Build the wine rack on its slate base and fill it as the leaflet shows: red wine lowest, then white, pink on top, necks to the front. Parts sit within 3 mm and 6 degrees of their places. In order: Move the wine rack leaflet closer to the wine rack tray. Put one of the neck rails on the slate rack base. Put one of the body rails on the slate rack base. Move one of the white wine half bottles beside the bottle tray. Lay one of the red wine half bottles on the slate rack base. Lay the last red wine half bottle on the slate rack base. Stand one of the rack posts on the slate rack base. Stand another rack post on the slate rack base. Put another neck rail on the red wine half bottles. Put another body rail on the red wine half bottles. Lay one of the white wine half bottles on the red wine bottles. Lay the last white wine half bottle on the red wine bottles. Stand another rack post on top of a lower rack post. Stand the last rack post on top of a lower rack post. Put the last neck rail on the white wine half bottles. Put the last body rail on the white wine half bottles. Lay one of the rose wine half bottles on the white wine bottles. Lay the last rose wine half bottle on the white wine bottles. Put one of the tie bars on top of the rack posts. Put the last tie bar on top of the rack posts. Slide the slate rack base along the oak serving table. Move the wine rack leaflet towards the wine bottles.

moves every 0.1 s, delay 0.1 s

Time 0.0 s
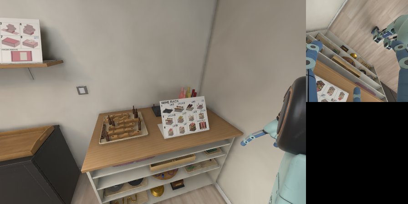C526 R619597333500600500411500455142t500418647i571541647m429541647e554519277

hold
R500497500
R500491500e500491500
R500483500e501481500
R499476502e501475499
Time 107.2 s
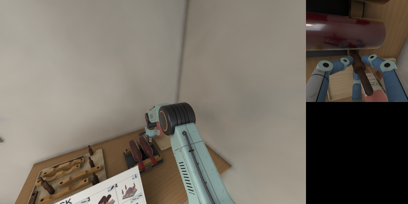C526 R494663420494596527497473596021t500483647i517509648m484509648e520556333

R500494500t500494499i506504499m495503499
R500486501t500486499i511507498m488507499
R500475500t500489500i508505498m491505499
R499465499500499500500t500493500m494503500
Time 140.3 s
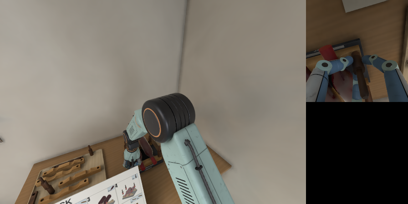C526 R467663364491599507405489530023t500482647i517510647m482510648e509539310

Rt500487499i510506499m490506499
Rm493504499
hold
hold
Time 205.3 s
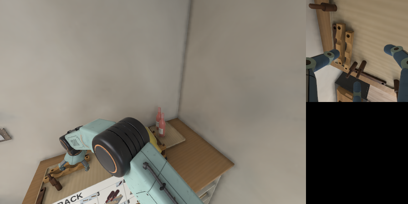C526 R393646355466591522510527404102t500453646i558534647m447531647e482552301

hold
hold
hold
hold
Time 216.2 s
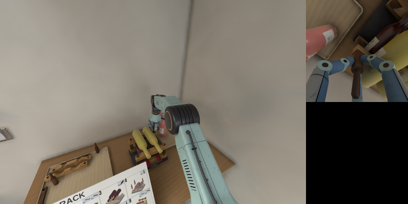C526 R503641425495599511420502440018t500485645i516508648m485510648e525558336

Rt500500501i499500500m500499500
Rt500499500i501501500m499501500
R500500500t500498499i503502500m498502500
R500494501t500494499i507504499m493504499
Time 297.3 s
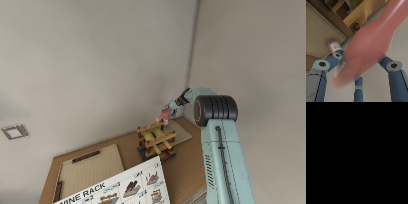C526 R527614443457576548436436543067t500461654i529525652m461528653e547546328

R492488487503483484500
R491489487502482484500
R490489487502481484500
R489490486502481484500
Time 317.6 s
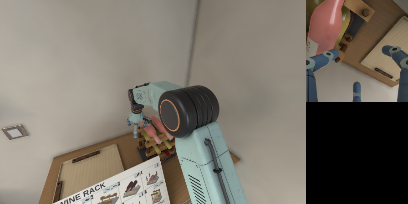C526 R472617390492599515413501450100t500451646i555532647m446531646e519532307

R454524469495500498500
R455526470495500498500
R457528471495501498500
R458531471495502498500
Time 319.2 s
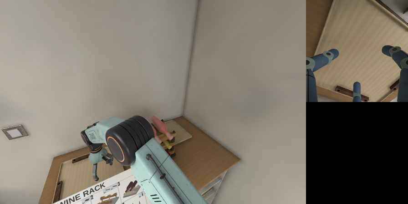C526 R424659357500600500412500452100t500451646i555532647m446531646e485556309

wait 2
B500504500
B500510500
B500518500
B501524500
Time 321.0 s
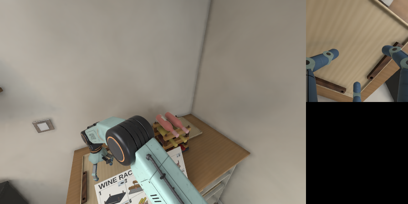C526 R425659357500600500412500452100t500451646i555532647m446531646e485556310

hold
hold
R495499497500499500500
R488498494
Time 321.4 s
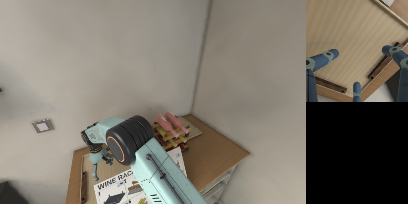C526 R424659357500600500412500452100t500451646i555532647m446531646e485556309

R476498488500499500500
R465498483500499500500
R460500480
R460502479
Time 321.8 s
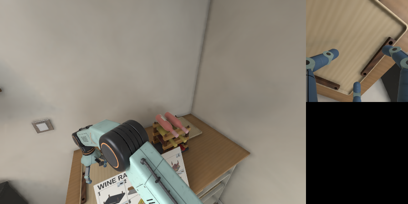C526 R417659353500600500413500451100t500451646i555532647m446531646e480560307

R465504482500501500500
R474508487
R484515492500501501500
R492519496
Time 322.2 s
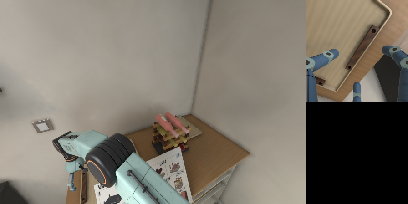C526 R400660344501600500412500452100t500451646i555532647m446531646e471570304

R497517499
R499511499
hold
R500501500
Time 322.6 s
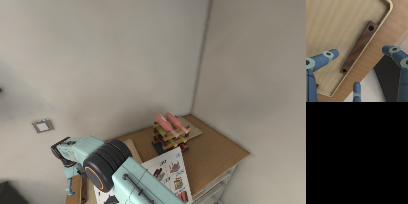C526 R398667343500600500412500452100t500451646i555532647m446531646e469574304

hold
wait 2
R501500500
hold
R501500501
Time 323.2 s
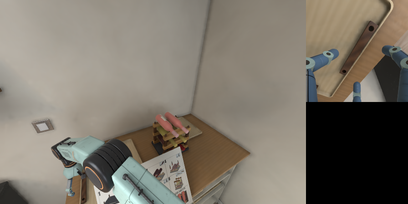C526 R398667343500600500412500452100t500451646i555532647m446531646e469574304

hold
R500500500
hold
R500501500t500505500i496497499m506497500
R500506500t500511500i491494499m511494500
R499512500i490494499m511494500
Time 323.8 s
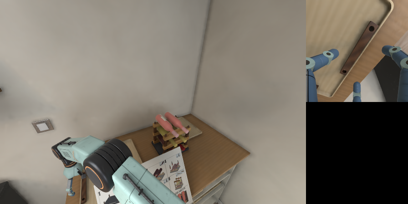C526 R398668343500600500412500452099t500452646i554531647m447530646e469574304

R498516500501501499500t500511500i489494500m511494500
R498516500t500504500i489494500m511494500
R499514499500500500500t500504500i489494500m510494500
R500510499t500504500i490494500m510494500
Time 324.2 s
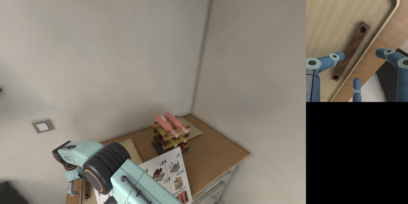C526 R398674343501600500412501453071t500464646i542524646m460523646e468578304

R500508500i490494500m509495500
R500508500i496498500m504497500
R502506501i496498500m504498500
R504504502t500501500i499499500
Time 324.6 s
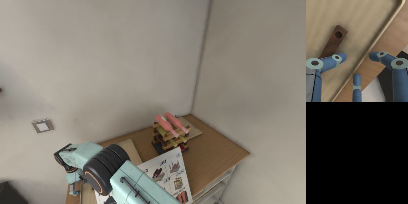C526 R397678343500600500412500453052t500468646i531518646m471517646e467580305

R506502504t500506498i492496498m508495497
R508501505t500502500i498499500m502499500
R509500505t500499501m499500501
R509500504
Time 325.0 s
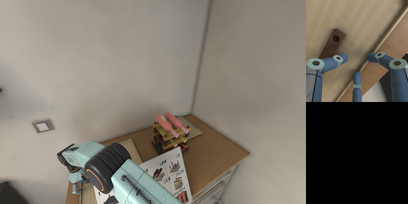C526 R400679345500600500412500453042t500472645i526515645m476514645e468579306

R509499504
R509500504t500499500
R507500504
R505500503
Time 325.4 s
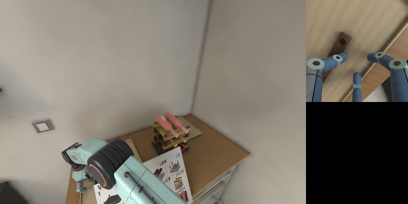C526 R403679346500600500412500453047t500469647i527516646m473516647e470576307

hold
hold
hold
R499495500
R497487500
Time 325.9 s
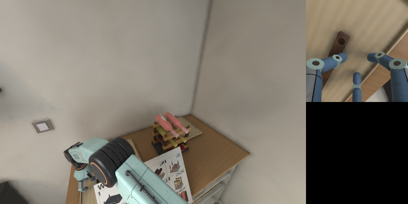C526 R405679347500600500412500453048t500468647i528516646m473516647e471575307

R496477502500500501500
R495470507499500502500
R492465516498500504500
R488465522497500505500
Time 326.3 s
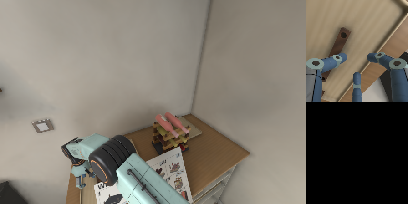C526 R404672348499600500412499453048t500468647i528516646m473516647e472572307

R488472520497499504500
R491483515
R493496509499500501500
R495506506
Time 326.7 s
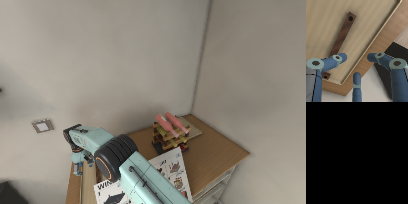C526 R399658356494600496412493452048t500468647i528516646m473516647e473576310

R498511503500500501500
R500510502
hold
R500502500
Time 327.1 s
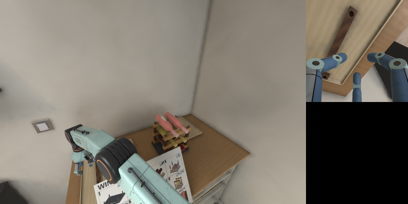C526 R398661358493600496412491452048t500468647i528516646m473516647e472580312

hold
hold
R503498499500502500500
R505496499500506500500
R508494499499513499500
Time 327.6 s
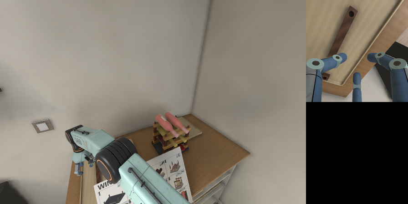C526 R398661358492600496412491453048t500468647i528516646m473516647e472579312

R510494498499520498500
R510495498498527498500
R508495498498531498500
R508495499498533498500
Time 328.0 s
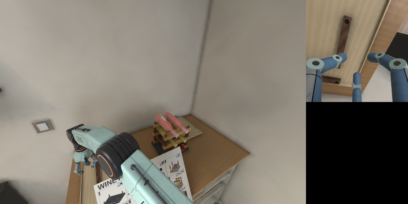C526 R402659357493600496402492480048t500468647i528516646m473516647e474573311

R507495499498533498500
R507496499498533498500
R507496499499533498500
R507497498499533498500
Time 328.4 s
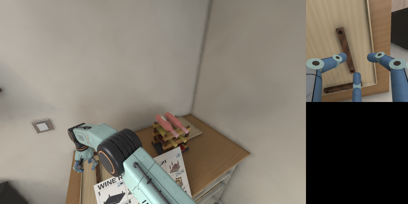C526 R405657357494600497405495530048t500468647i528516646m473516647e476569310

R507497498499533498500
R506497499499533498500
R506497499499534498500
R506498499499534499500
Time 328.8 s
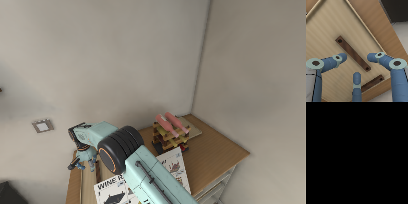C526 R408656356496600498430498572048t500468647i528516646m473516647e478565309

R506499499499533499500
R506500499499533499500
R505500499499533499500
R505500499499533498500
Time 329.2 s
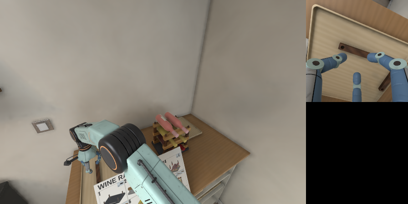C526 R410655356496600498468500595048t500468647i528516646m473516647e479563309

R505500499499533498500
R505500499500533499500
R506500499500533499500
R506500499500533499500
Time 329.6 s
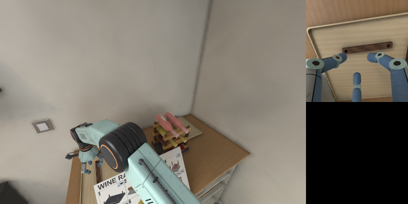C526 R413655355498600499523502597048t500468647i528516646m473516647e480561309

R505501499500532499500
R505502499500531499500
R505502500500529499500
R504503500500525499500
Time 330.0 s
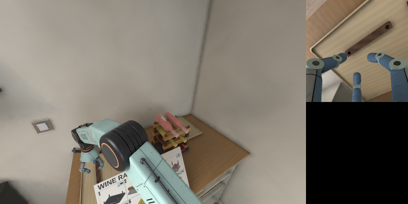C526 R415655355499600499561501579048t500468647i528516646m473516647e481560308

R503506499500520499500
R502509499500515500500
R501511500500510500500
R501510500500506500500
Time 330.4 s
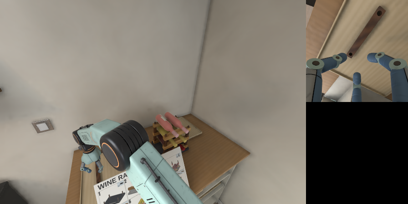C526 R417658355500600500586500551048t500468647i528516646m473516647e481560308

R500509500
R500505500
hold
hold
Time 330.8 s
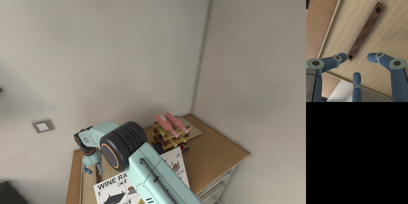C526 R417662355500600500589500546048t500468647i528516646m473516647e480561309

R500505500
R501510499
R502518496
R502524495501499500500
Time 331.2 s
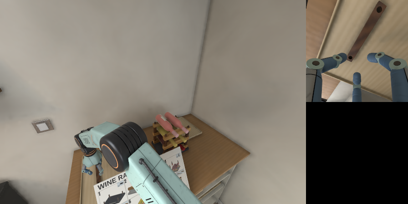C526 R417663355500600500588500547048t500468647i528516646m473516647e480562309

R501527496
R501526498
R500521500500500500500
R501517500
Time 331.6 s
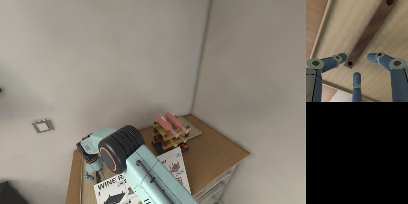C526 R418675353500600500588500547048t500468647i528516646m473516647e478566310

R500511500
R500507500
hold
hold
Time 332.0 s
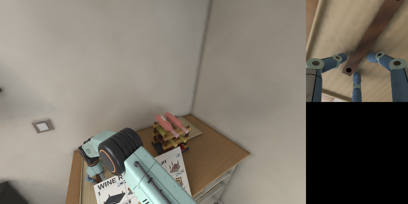C526 R418680353500600500588500547048t500468647i528516646m473516647e477569311

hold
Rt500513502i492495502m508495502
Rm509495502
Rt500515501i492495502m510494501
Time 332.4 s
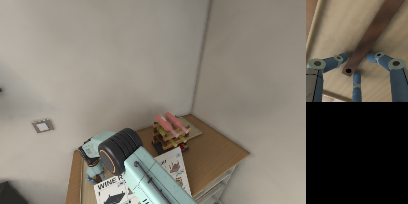C526 R418680353500600500588500547045t500470647i527516647m473515648e477569311

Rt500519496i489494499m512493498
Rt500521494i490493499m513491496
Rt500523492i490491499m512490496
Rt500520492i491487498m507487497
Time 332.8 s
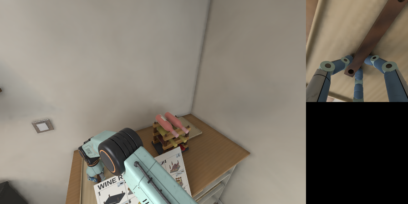C526 R418680353500600500588500547026t500483650i517515650m485515649e477569311

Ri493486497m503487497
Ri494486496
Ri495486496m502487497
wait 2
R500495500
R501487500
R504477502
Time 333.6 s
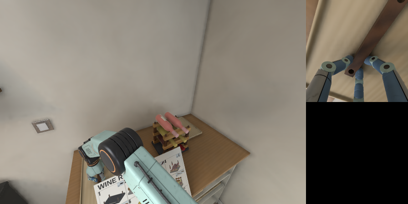C526 R418680353500600500588500547025t500483650i516515651m484515650e477568311

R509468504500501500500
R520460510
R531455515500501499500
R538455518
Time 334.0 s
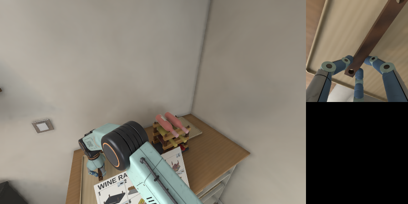C526 R422666355500600501588500547025t500483650i516515651m484515650e482559310

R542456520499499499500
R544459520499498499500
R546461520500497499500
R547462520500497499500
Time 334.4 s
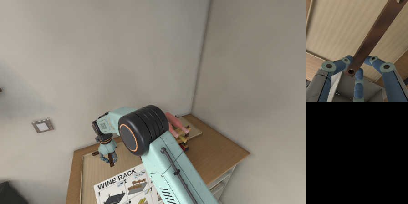C526 R440647363500600500588500548025t500483650i516515651m484515650e496546309

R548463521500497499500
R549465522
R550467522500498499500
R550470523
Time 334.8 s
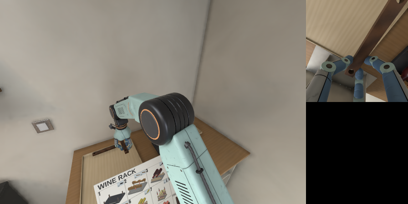C526 R461631372500600500586499551025t500483650i516515651m484515650e509537308

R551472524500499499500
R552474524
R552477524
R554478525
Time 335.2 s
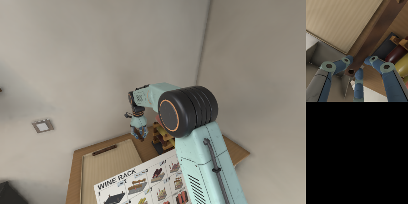C526 R483619382501600500585499553025t500483650i516515651m484515650e520532308

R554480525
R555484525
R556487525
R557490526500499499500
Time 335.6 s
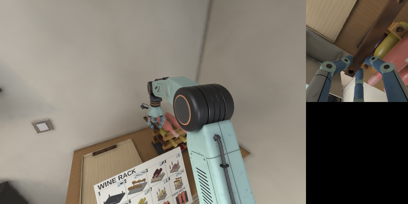C526 R507610393501600500585499552025t500483650i516515651m484515650e529532311

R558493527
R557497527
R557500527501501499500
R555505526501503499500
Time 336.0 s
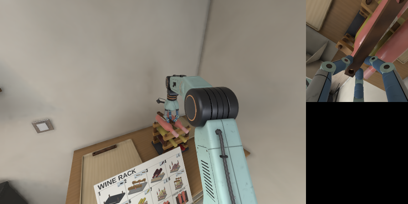C526 R532607405501600500585499553025t500483650i516515651m484515650e537537319

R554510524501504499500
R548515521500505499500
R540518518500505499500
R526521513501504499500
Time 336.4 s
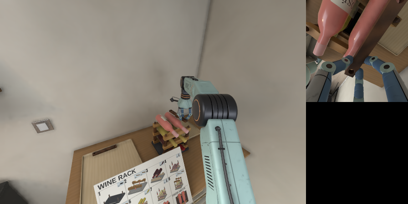C526 R555611415502600500587499548025t500483650i516515651m484515650e547546329

R514521507
R506517503501501500500
R501511501
R500506500
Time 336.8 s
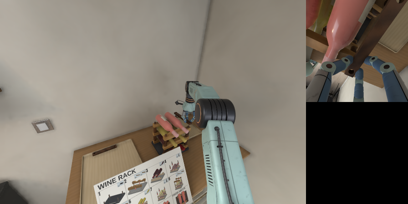C526 R563619419502600501589498545025t500483650i516515651m484515650e551551333

hold
hold
hold
R499502499501500500500
